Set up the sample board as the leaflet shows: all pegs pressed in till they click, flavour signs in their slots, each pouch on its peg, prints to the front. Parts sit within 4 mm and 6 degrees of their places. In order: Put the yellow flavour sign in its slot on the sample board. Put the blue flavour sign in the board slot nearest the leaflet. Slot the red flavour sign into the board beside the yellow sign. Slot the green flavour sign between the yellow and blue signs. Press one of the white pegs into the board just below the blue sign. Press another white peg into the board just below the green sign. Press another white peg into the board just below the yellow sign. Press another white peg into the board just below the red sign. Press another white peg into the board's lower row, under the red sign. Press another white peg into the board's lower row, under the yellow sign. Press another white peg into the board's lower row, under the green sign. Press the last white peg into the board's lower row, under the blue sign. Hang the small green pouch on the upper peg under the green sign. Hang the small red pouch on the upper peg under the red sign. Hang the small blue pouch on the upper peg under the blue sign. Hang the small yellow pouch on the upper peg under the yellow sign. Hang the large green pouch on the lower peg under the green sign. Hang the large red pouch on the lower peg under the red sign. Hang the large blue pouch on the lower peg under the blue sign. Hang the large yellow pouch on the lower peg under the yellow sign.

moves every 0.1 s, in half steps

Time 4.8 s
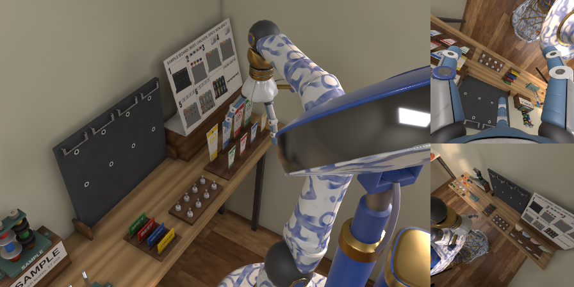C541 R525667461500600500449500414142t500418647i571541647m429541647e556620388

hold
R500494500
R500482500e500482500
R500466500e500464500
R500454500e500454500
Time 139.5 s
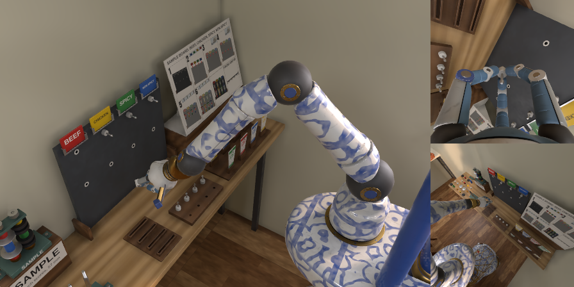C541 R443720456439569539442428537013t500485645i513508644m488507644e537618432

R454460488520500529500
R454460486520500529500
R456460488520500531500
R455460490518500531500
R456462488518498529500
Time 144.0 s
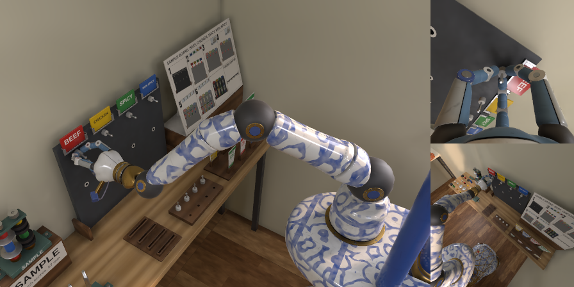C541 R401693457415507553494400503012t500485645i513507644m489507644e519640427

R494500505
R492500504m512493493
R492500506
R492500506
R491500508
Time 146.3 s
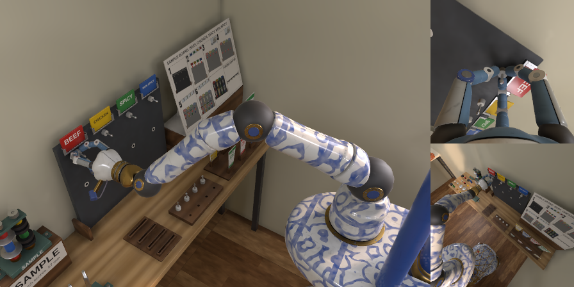C541 R400693458415507553494400503012t500486644i512508644m489507644e519640428

R503500499
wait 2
R503498499t500504498i494496497m506496497
R502498501t500499500i499500500m501500500
Ri501500500m499501500
R503498499t500499500i501501500m499501500
R503498497
R508498494
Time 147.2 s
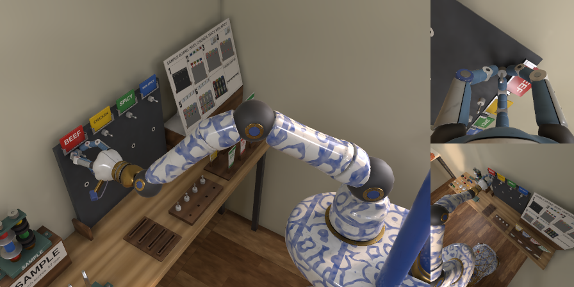C541 R401692458415507553494400503016t500483645i514509645m487508645e519640428

R516498488
R524498484t500499500i501500500m498501500
R529500482t500497501i503501501m497502501
R529500480t500496501m496502501
R527500481i503502502m496502502
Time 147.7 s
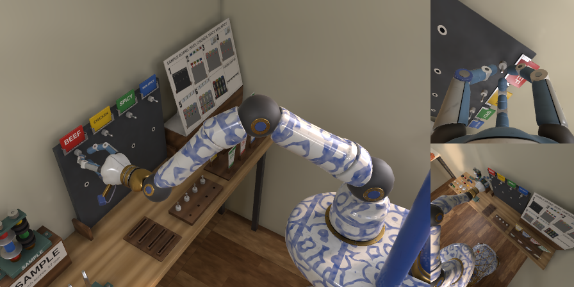C541 R407692453415507552494400503022t500481646i516510645m484510645e521635426

R521498486t500498501i503501501
R513500493i502501501
hold
Rt500499500
hold
R503500499t500499500i501501500m499501500
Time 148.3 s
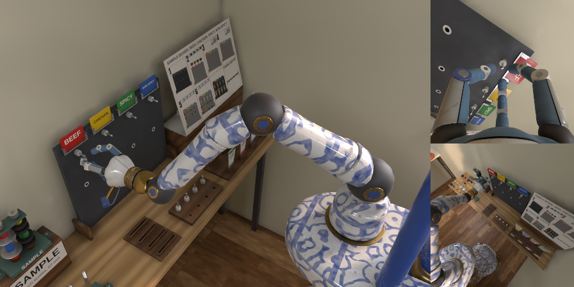C541 R410692452415507553494400503026t500478646i518511646m482511647e523633425

R511500493
R521500486t500499500i502501500m498501500
R535504484497500497500
R541514490494500492500t500498500
R542524501489502482500
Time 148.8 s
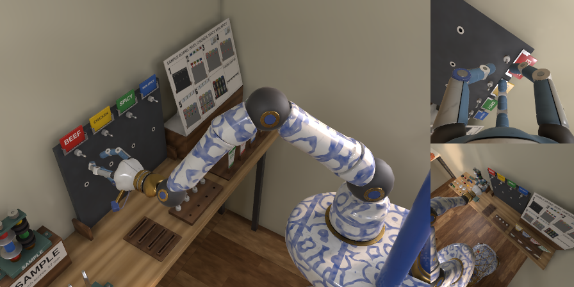C541 R417695449415512552490401506030t500477646i520512646m480512647e525629424

R540534513483502474500i501500500m499500500
R539538516480500471500t500499500
R538540518480500471500t500499500i501501500m498501500
R538542520482500471500t500499500i501501500
R536542520482500471500t500499500i501501500
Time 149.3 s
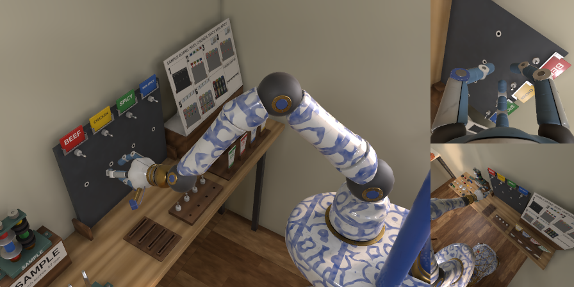C541 R426705453422538549467408520033t500475646i521512646m479512647e532622428

R536542520480502469500t500499500
R536540520480502469500
R536540520480500469500i501500500
R537540522480500471500
R536540520480500471500e505498516
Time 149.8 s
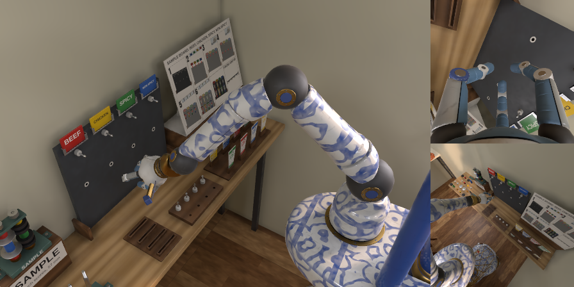C541 R437718459438568539443426536035t500475646i522513647m478513647e535619431

R536540518482500471500
R536542520482500471500
R538542520482502469500
R538544520480502469500
R538544520480500471500
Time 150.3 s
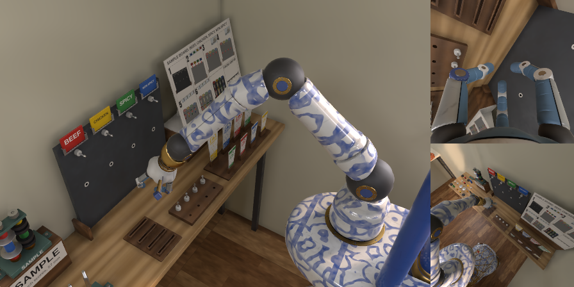C541 R447730463459587527427451547035t500475646i522513647m478513647e536622444

R538546520480498471500
R538544518480500471500
R536544518480500471500
R536544520480500471500
R535544522480500469500
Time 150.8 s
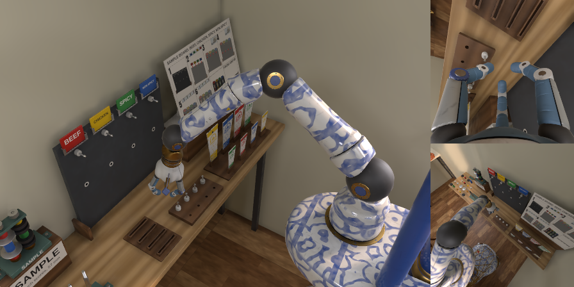C541 R458742468483598511417480553035t500475646i522513647m478513647e536633462

R533546521480500471500
R529554515484500476500
R524562512489500482500
R513566506495500490500
R505564504
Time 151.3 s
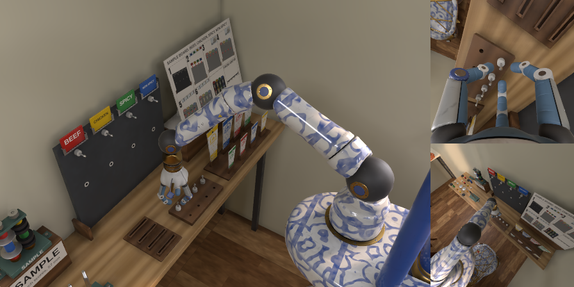C541 R464757471500600500416500554035t500475646i522513647m478513647e532648470

R500552500e484528497
R500538500
R500518500
R502506501
hold
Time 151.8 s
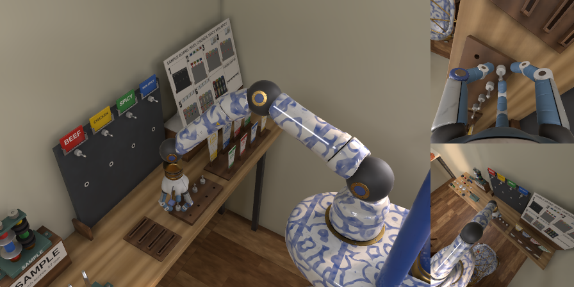C541 R464764471500600501416500554035t500475646i522513647m478513647e530653470

hold
R501502498
R502504494t500502500i498499500m502499500
R501504496t500503499i496498499m504498499
Rt500502500i498499500m502499500
R500500500t500503499i496498498m504498498
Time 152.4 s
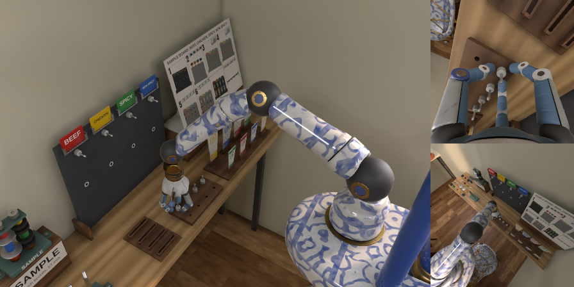C541 R464765471500600501416500554030t500477646i520511646m480511646e529653470

Rt500506498i492496497m508495497
Rt500503501i497498501m503498501
Rt500502501
Rt500502502i500500502m501500502
Rt500504500i496498500m504498500
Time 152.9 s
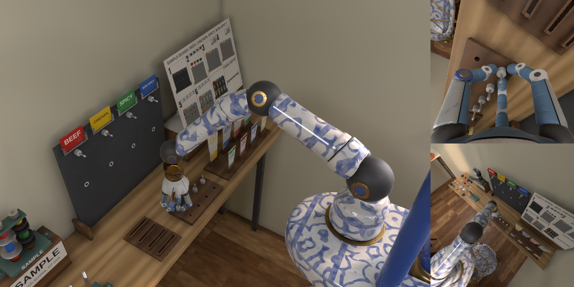C541 R464765470500600501416500554021t500481647i516509647m484509647e529653470

Rt500505500m505497500
Rt500505500i495498500m505497500
Rt500500499i496498500m500499500
Rt500503499i498499499m504498498
Rt500507496i493496495m509494494
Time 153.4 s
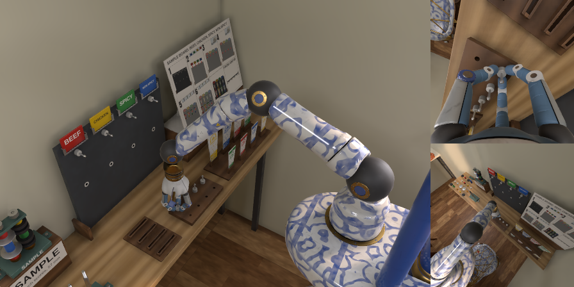C541 R464765470500600501416500554015t500483647i512507647m487508647e529653470

Rt500509496i491495494m512493493
Rm511493494
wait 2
R500498500
R500496500
R500490500
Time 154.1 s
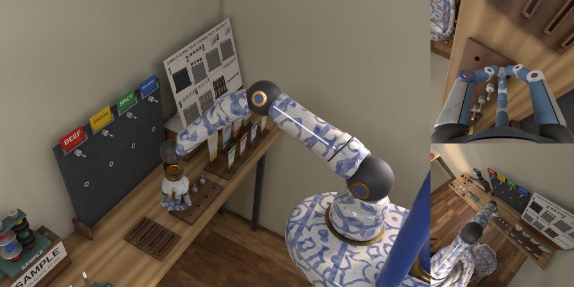C541 R464765471500600501416500554013t500485646i512507646m488507647e530653470

R500486500
R500482500
R500478500
R500472500
R500468500
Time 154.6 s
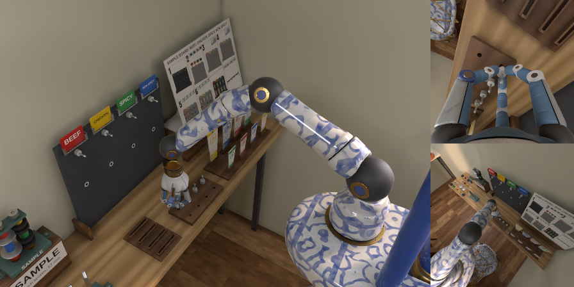C541 R464760470500600501416499554013t500485646i512507646m488507647e531650470

R500468500
R500468500
R494462498501500503500
R489458494504500508500
R480464490510500516500
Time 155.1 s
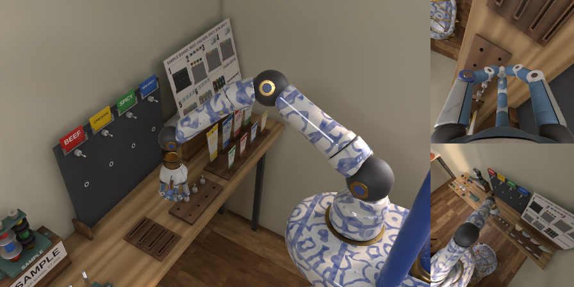C541 R463750470497600502416496554013t500485646i512507646m488507647e534644469

R473476485516500522500e501454463
R466482481519500527500
R466482483518500529500
R466484483518500529500t500509496i490494495m512492494
R466484483518500529500t500510495i488493493m513491492
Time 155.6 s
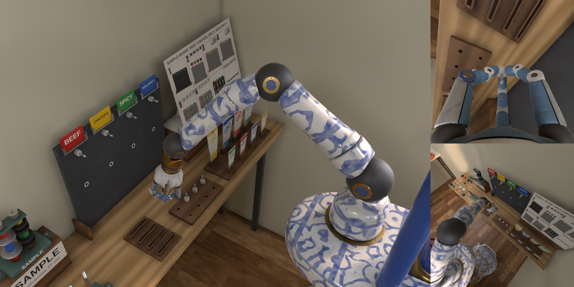C541 R455745467477596515419472552013t500485646i512507646m488507647e533633458

R464484482520500529500t500511495m514491492
R464484482520500529500
R466484483518500529500
R467484483517500526500
R471484485517500524500
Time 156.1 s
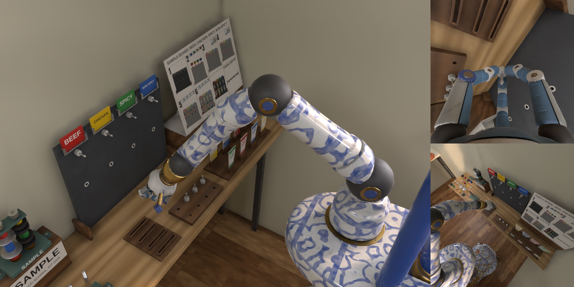C541 R444740462451582531431442544012t500485646i512506646m488507647e527628432

R469486486517500524500
R464486487519500527500
R462484486520500529500
R462482482520500531500
R462484480518500531500
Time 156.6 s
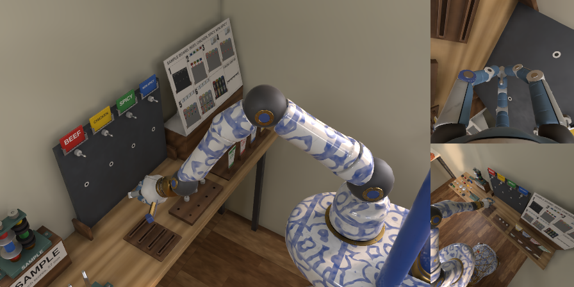C541 R435736458434562543447422533012t500485646i512506646m488507647e524632429

R462486482518500531500
R464486482520500529500
R464486482520500529500
R463486484520500529500
R463488484520498529500
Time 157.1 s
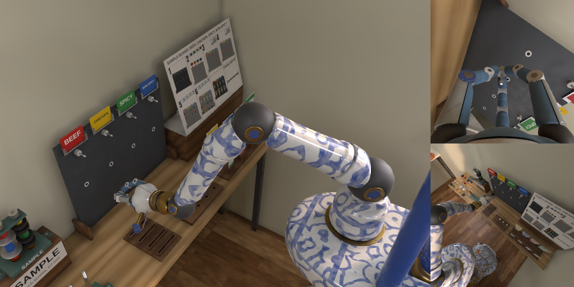C541 R424731454421535551470406519012t500485646i512506646m488507647e518641425

R463488484520500529500
R463488484518500531500
R464488489518500529500i487495494m513490492
R462488494517500524500
R459492504513500519500
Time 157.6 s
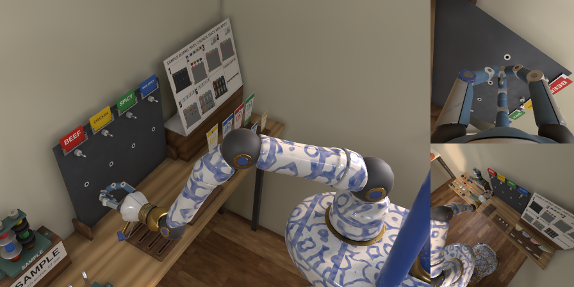C541 R414727451416506554495400503012t500485646i512507646m488507647e512656420

R461496511507498511500
R468498515
R479498514
R491500508500500500500t500509496i490495495m511492493
Rt500508496i492496495m510492494
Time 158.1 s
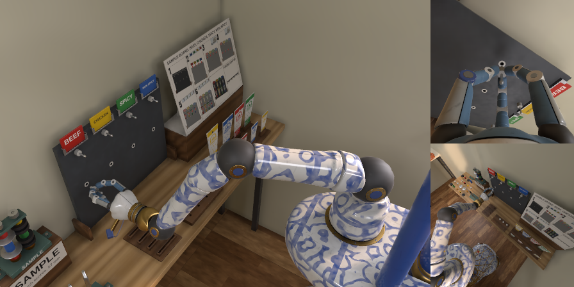C541 R407727453416500554500400500012t500485646i511507646m488507647e510663420

Rt500507497i492496496
Rm510493494
R497498501
R495498503
R494500505500502500500
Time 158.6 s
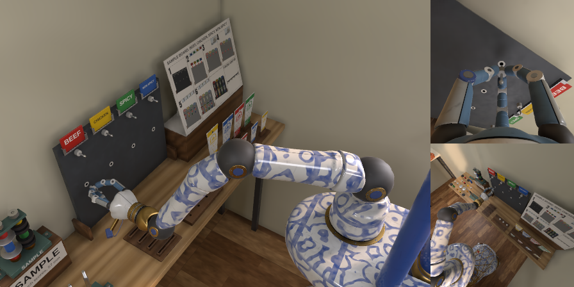C541 R406726453416500554500400500012t500485646i512507646m488507647e510663421

R492500504
R492500506500502500500
R492500506500502500500
R492500506500502500500
R492498504
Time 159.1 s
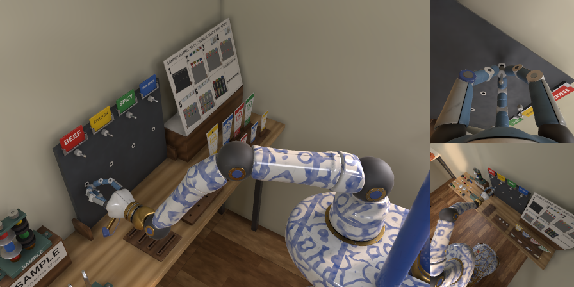C541 R404726455417500555500400500012t500485646i512507646m488507647e510665421

R494498506
R494498506
R492500506
R492500506
R492500506
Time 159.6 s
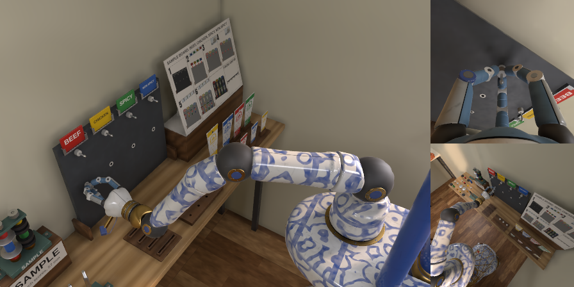C541 R402726456417500556500400500012t500485646i512507646m488507646e509667421

R492498506
R492498506t500510496i490495495m512492494
Rt500511495i489494494m513491493
R500500500i488494494m514491492
hold
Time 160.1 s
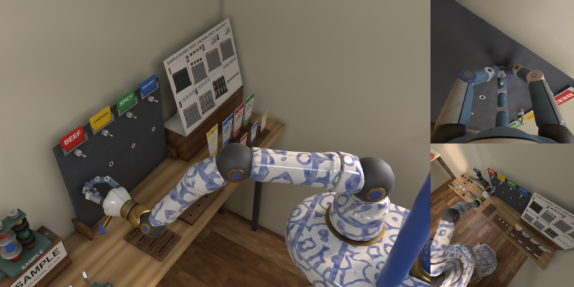C541 R401726457417500556500400500012t500485646i512507646m488507647e509667422

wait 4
Rt500509496i491495495m511492494
R497498501i490495495m512492493
R497498503t500510495i490495494
R494500505i489494494m514491492
R492500506t500512494i487493493m515490491
